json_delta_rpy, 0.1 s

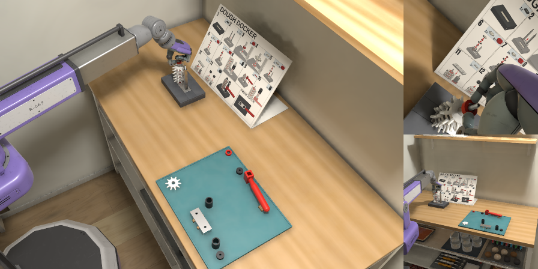R 822 -31 127, -9 -1 -100, 96 -26 -9, 2, tips 18 31 104, 18 63 105, 7 33 75, -8 29 69, -17 31 61. Base. Camera 29 -940 1172, 45 44 -78, 70 -71 0

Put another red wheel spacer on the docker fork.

{"arm": {"grip": 0.00, "index": {"index_x": -0.5, "index_y": 2.4, "index_z": 1.4}}}
